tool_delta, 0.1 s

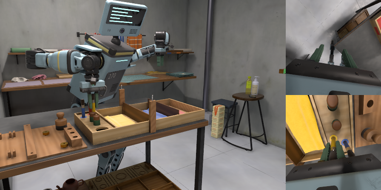R -244 273 1014, 0 100 0, -86 0 -51, 18. L 130 120 1617, 0 100 0, -41 0 -91, 60. Base. Camera 377, 0 21 98, 100 1 0

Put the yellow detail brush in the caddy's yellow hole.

R500499510500500500497
